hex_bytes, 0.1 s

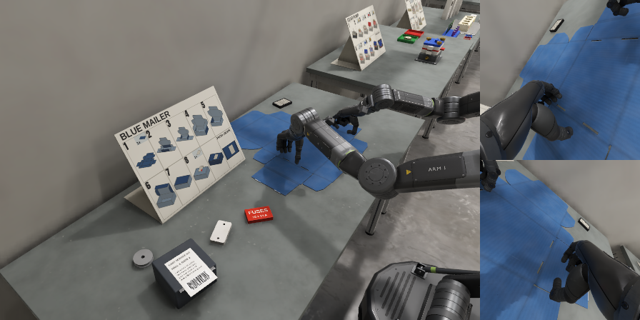R 429 729 1178, -4 100 3, -74 -5 67, 22, tips 16 21 107, 17 72 108, 6 44 74, -10 40 66, -22 39 60. L 201 732 1016, 3 100 -6, 27 -7 -96, 66, tips 15 -7 124, 21 -87 125, 4 -87 125, -12 -88 122, -27 -88 110. Base. Camera 1550, 0 60 80, 100 -1 0

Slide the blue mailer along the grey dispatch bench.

7B38578068357F07F0C5A80080080080080080080080080080080080080080080078F8137F37EB7FD78C510800800800800800800800800800800800800800800800800800800
